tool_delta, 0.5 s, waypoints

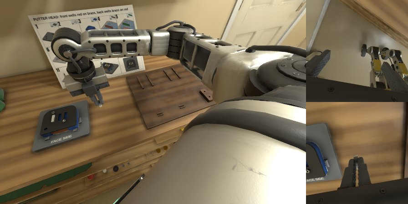R -198 353 289, 0 100 0, 91 0 41, 7. L -434 207 -117, 0 100 0, 77 0 64, 110. Base. Head -44 51. Camera 431, 0 78 63, 100 0 0

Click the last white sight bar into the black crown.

R516384502501500506493 L500500500500500500500 B500500500 E501500
